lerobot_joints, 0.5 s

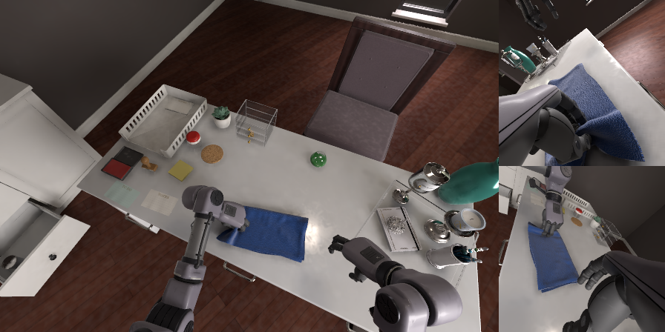R joints -11 10 139 30 -95 -24, 355 -222 937, 0 0 -100, 76 64 0, 60, tips 15 9 125, 24 84 125, 5 84 125, -11 40 66, -27 37 60. L joints 9 -8 89 32 -96 -84, 427 107 778, 0 -4 -100, -1 100 -4, 6, tips 16 -39 122, 22 -61 125, 5 -60 123, -12 -43 56, -28 -40 51. Torso joints 500. Base. Head 12 60. Camera 225 14 1597, 49 10 -87, 21 -98 0
{"right_j1.pos": -11.3, "right_j2.pos": 9.5, "right_j3.pos": 139.4, "right_j4.pos": 29.9, "right_j5.pos": -94.5, "right_j6.pos": -24.2, "right_grip.pos": 63, "right_thumb_x.pos": 15.5, "right_thumb_y.pos": 8.9, "right_thumb_z.pos": 124.5, "right_index_x.pos": 23.9, "right_index_y.pos": 84.1, "right_index_z.pos": 125.4, "right_middle_x.pos": 5.0, "right_middle_y.pos": 84.2, "right_middle_z.pos": 125.2, "right_ring_x.pos": -11.3, "right_ring_y.pos": 39.8, "right_ring_z.pos": 66.3, "right_little_x.pos": -27.0, "right_little_y.pos": 37.3, "right_little_z.pos": 59.9, "left_j1.pos": 9.2, "left_j2.pos": -7.9, "left_j3.pos": 89.5, "left_j4.pos": 31.8, "left_j5.pos": -96.3, "left_j6.pos": -84.2, "left_grip.pos": 6, "left_thumb_x.pos": 15.7, "left_thumb_y.pos": -39.3, "left_thumb_z.pos": 121.8, "left_index_x.pos": 21.7, "left_index_y.pos": -61.0, "left_index_z.pos": 124.5, "left_middle_x.pos": 5.0, "left_middle_y.pos": -60.0, "left_middle_z.pos": 123.4, "left_ring_x.pos": -11.8, "left_ring_y.pos": -42.7, "left_ring_z.pos": 55.6, "left_little_x.pos": -27.6, "left_little_y.pos": -39.6, "left_little_z.pos": 51.2, "t1.pos": 500.3, "forward.pos": 0.0, "left.pos": 0.0, "turn_left.pos": 0.0, "pan.pos": 11.9, "tilt.pos": 59.9}

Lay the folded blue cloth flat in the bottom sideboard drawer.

{"right_j1.pos": -11.3, "right_j2.pos": 9.7, "right_j3.pos": 139.5, "right_j4.pos": 30.0, "right_j5.pos": -94.5, "right_j6.pos": -24.1, "right_grip.pos": 63, "right_thumb_x.pos": 15.6, "right_thumb_y.pos": 8.9, "right_thumb_z.pos": 124.5, "right_index_x.pos": 23.8, "right_index_y.pos": 84.7, "right_index_z.pos": 125.4, "right_middle_x.pos": 5.0, "right_middle_y.pos": 85.0, "right_middle_z.pos": 124.4, "right_ring_x.pos": -11.3, "right_ring_y.pos": 39.6, "right_ring_z.pos": 66.6, "right_little_x.pos": -27.0, "right_little_y.pos": 37.3, "right_little_z.pos": 60.2, "left_j1.pos": 9.2, "left_j2.pos": -8.5, "left_j3.pos": 89.3, "left_j4.pos": 31.1, "left_j5.pos": -96.1, "left_j6.pos": -84.4, "left_grip.pos": 0, "left_thumb_x.pos": 16.6, "left_thumb_y.pos": -52.0, "left_thumb_z.pos": 117.1, "left_index_x.pos": 20.6, "left_index_y.pos": -51.2, "left_index_z.pos": 121.8, "left_middle_x.pos": 5.0, "left_middle_y.pos": -52.1, "left_middle_z.pos": 120.6, "left_ring_x.pos": -11.6, "left_ring_y.pos": -42.2, "left_ring_z.pos": 55.9, "left_little_x.pos": -27.5, "left_little_y.pos": -40.0, "left_little_z.pos": 50.9, "t1.pos": 500.1, "forward.pos": -0.1, "left.pos": -0.1, "turn_left.pos": 0.0, "pan.pos": 11.8, "tilt.pos": 59.9}
